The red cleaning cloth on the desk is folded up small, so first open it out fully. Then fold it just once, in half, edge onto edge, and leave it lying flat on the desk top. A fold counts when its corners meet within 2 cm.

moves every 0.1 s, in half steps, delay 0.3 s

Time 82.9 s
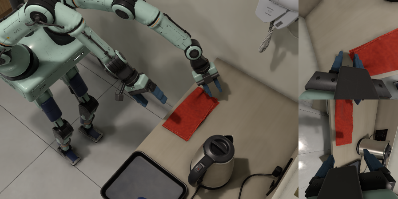C557 R512780424562574474568433471094e425681447 L575800449548583471413542475034e486712483

L510516499479456521500
L508516497479456521500
L508518497480458520500
L508518497480458520500
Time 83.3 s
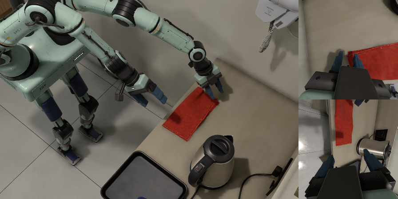C557 R512780424562574474568433471094e425681447 L577802448544585472418526449034e487718480

L508516497482460518500
L507514499485468516500
L506510500487476513500
hold
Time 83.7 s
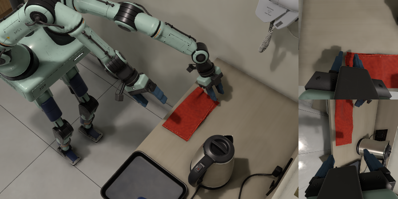C557 R512780424562574474568433471094e425681447 L578805448542587473428513432034e488723480

hold
hold
hold
hold
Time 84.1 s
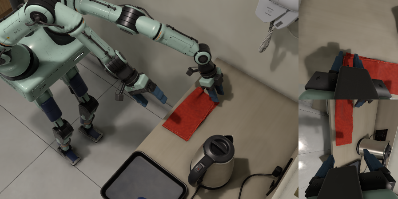C557 R512780424562574474568433471094e425681447 L579807448539588473441501419034e489728481

L500508500
L499516499
L499528499
L497536497
L499538499
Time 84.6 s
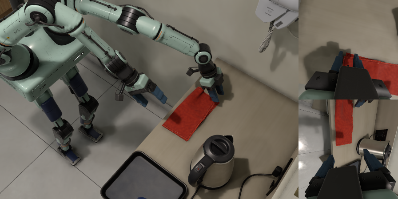C557 R512780424562574474568433471094e425681447 L580807448538588472442500419034e489728481

L499532499
L499522499
hold
hold
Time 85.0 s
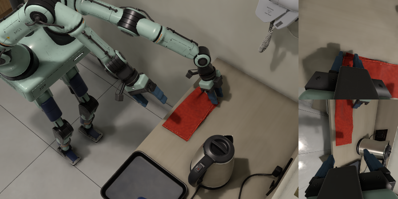C557 R512780424562574474568433471094e425681447 L579811448538588472442500419034e490731481

hold
L500500500500500500492
hold
L500500500500498500492
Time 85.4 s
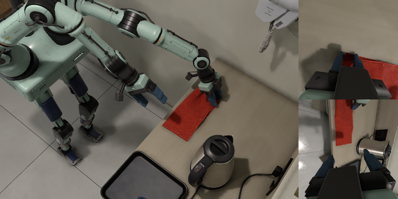C557 R512780424562574474568433471094e425681447 L579814447538588472442500419034e490733481

hold
L500500500500500500492
hold
L500500500500500500496
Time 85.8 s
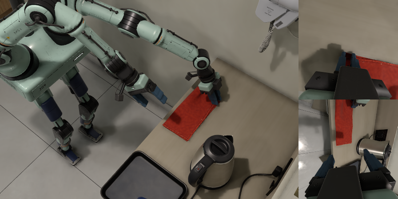C557 R512780424562574474568433471094e425681447 L579814447538588472442500419018e490733481

hold
L500500500500500500497
hold
hold
